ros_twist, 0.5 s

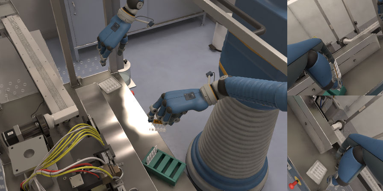R 700 -379 214, 8 -24 -97, 93 36 -2, 58, tips 26 17 198, 26 132 200, 11 70 119, -19 64 106. L 662 86 190, 40 -16 -90, -88 20 -43, 49, tips 25 -23 198, 26 -123 200, 11 -72 101, -19 -69 90. Camera 1086 761 1155, -31 -62 -72, -89 45 0

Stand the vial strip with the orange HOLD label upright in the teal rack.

right_twist: {linear: {x: 0.000, y: 0.002, z: 0.001}, angular: {x: 0.00, y: 0.00, z: 0.00}}
right_gripper: {position: 0.058}
right_thumb: {thumb_x: 0.000, thumb_y: 0.000, thumb_z: 0.000}
right_index: {index_x: 0.000, index_y: 0.000, index_z: 0.000}
right_middle: {middle_x: 0.000, middle_y: 0.000, middle_z: 0.000}
right_ring: {ring_x: 0.000, ring_y: 0.000, ring_z: 0.000}
left_twist: {linear: {x: 0.001, y: 0.147, z: -0.016}, angular: {x: -0.48, y: 0.26, z: 0.48}}
left_gripper: {position: 0.033}
left_thumb: {thumb_x: 0.000, thumb_y: 0.000, thumb_z: 0.000}
left_index: {index_x: 0.000, index_y: 0.000, index_z: 0.000}
left_middle: {middle_x: 0.000, middle_y: 0.000, middle_z: 0.000}
left_ring: {ring_x: 0.000, ring_y: 0.000, ring_z: 0.000}
